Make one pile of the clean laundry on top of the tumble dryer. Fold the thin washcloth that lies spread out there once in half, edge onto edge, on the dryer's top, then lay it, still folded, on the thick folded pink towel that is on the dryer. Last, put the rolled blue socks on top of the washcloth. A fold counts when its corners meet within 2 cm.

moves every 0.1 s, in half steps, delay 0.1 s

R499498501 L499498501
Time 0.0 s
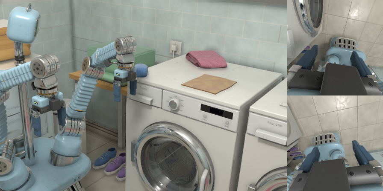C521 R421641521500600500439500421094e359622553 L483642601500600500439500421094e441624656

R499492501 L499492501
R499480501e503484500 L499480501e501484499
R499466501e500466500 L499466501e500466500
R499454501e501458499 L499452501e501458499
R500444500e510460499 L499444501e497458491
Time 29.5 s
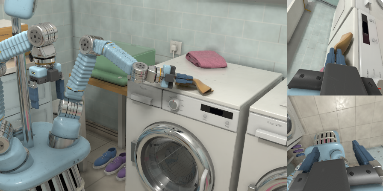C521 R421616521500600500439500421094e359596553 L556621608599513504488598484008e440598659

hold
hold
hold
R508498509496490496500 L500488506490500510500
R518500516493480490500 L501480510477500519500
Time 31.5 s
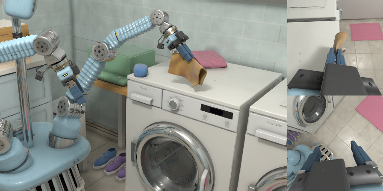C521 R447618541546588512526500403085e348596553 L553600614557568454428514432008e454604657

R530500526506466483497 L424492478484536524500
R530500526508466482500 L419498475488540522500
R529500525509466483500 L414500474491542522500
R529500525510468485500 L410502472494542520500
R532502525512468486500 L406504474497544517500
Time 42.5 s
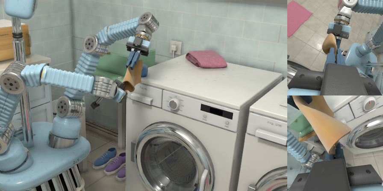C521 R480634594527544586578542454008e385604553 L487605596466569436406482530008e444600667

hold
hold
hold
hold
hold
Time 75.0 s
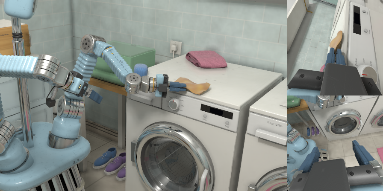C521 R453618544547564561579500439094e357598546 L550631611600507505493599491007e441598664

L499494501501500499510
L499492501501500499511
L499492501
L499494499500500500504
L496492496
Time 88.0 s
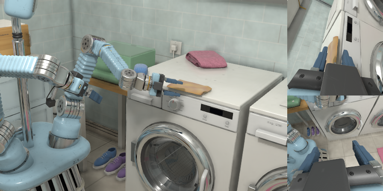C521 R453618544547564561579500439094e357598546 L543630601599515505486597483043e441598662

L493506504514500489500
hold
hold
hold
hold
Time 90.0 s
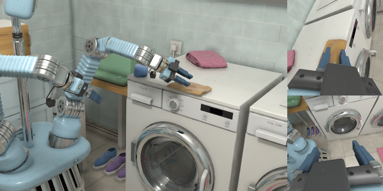C521 R453618544547564561579500439094e357598546 L556622606584554507468560427028e448601656

L547492524451476519500
L547494524451476519500
L547504524456476514500
L546514525462476512500
L545520524469478511500
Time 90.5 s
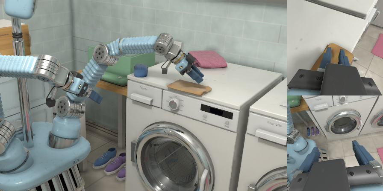C521 R453618544547564561579500439094e357598546 L568622612574567500480522405024e457606651

L540524522476480509500
L533524518480482508500
L528518515483484505500
L515508510489492503500
hold
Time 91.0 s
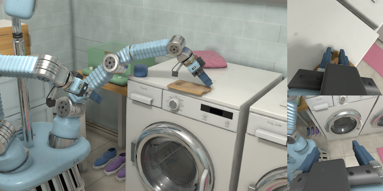C521 R453618544547564561579500439094e357598546 L578629616568573497495501400024e468615646

L499496501
hold
hold
L497502500
L499508499
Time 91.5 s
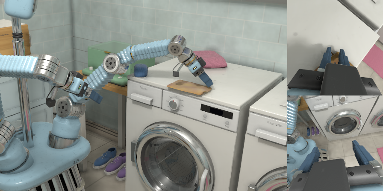C521 R453618544547564561579500439094e357598546 L578629617568573497495500400024e469616647

L499508499
L499508499500498500500
hold
L499498499500500500497
hold
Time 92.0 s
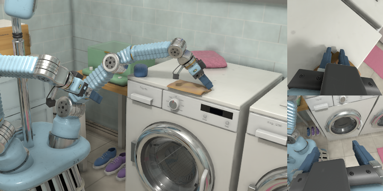C521 R453618544547564561579500439094e357598546 L578631616568573497496500400022e469615647

L499498501
hold
hold
hold
L499498501
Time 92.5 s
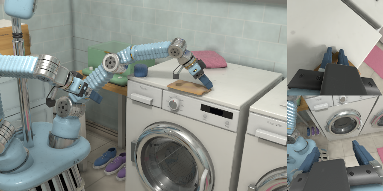C521 R453618544547564561579500439094e357598546 L578632616568573497496500400021e469616647

L499500501
hold
L499500501
hold
L499500501
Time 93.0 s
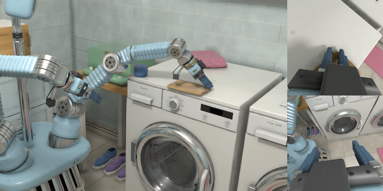C521 R453618544547564561579500439094e357598546 L578632616568573497496500400021e469615648

hold
L499500501503500500497
L499502501503500500508
L499502501500500500500
hold
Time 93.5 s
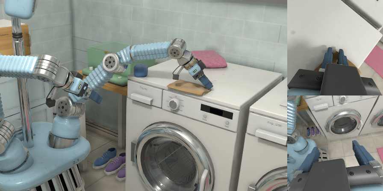C521 R453618544547564561579500439094e357598546 L578632617569573497496500400019e468615648

L499500499500500500496
L499500499501500501500
L499502501
L499502501
L499502501500500500497
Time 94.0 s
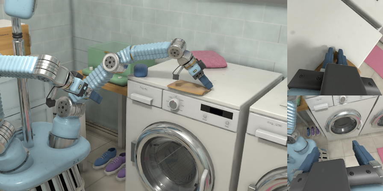C521 R453618544547564561579500439094e357598546 L578632616568573497496501400015e468615647

hold
L499500501
hold
L499502501
hold
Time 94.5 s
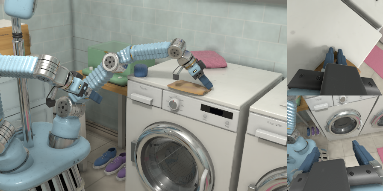C521 R453618544547564561579500439094e357598546 L578632616569573497495500400013e468615648

hold
L497488500
L496478501500500503500
L494474500
L493478501
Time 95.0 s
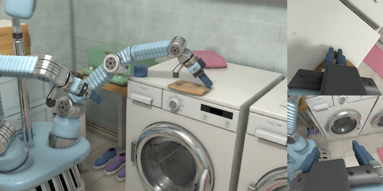C521 R453618544547564561579500439094e357598546 L578629617568574497495500400012e470617646

L494484500
hold
hold
hold
hold
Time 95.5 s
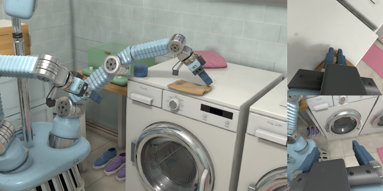C521 R453618544547564561579500439094e357598546 L577627616568574497495500400012e470617645

hold
L479494507499512499504
L456494509499524496508
L439490514499532496500
L433494511500536497504
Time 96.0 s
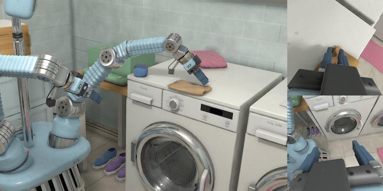C521 R453618544547564561579500439094e357598546 L570627618568572487481500402020e460608657

L435498512499534499500
L439502511497530497500
L457510507499520499500
L476516504
L490512501
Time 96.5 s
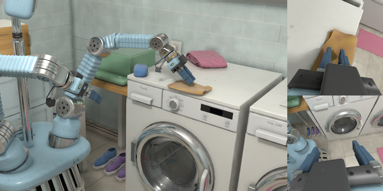C521 R453618544547564561579500439094e357598546 L558629620565570472460500408024e448602669

L496502501
hold
hold
hold
L497498500
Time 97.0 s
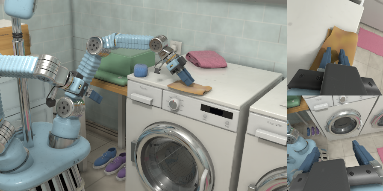C521 R453618544547564561579500439094e357598546 L557630621565571472460500408024e447601670

L497500500
L499500501
L499500501
hold
L497500500
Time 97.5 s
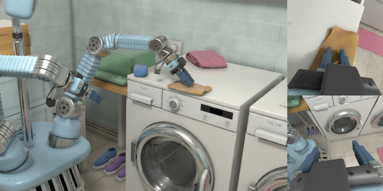C521 R453618544547564561579500439094e357598546 L557631621565571472460500408024e447601670

L496500496
L494498494
L493498493
L493498493
L492498491
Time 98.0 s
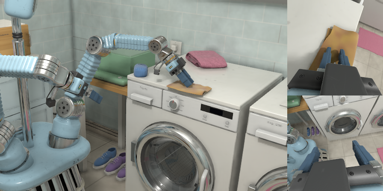C521 R453618544547564561579500439094e357598546 L556631619565571472460500408024e446601670

L493498493
L494498497
L496498498
hold
hold
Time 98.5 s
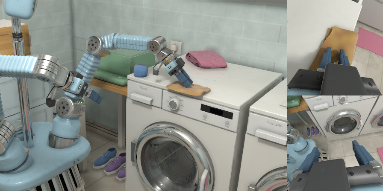C521 R453618544547564561579500439094e357598546 L555631618565570472460500408024e446601670

L496472496501500499503
L490448490506502497508
L479450475522508488500
L470466460539512477503
L464476451547514469500
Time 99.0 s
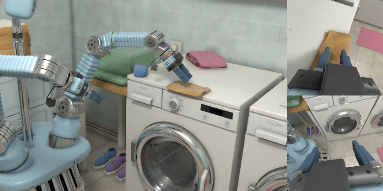C521 R453618544547564561579500439094e357598546 L551623613570568479456518412035e445600668

L466482452550514466503
L467488454550516466500
L471496458549516464500
L477504470549514464500
L484512477549510464500
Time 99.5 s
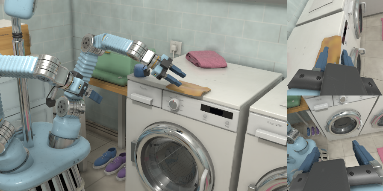C521 R453618544547564561579500439094e357598546 L544621602586550494458563435038e441599666

L489520483552508465500
L493526487550508466503
L495528491549506464500
L494528494546506464500
L496524496539504471500
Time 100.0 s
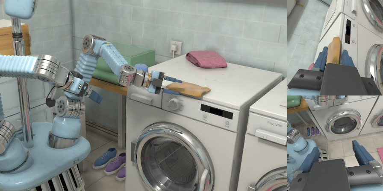C521 R453618544547564561579500439094e357598546 L542628598598519504482595476041e442599663

L497516497527502479500
L497508497514502489500
hold
L500496503
hold
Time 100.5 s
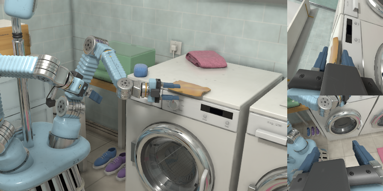C521 R453618544547564561579500439094e357598546 L541632597600506504495600493041e445600660

hold
hold
L510500513501498499500
L519502526
L525502532500498500500
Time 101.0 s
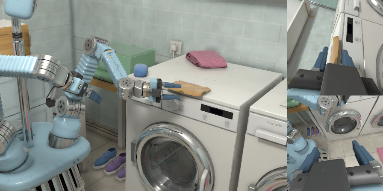C521 R453618544547564561579500439094e357598546 L544633600600505505495600493041e445600660

L522498532
L520498530500498500500
L518498525
L511498514
hold
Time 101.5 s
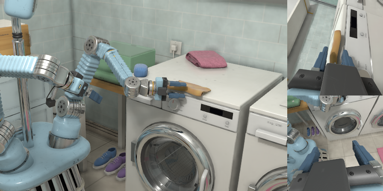C521 R453618544547564561579500439094e357598546 L549633607600506506495600493041e445600662

hold
L497496500500500500482
hold
hold
hold
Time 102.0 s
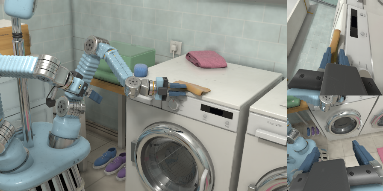C521 R453618544547564561579500439094e357598546 L549633607600506506495600493023e445600663

L499498501500500500487
hold
hold
hold
L499496501500500500490
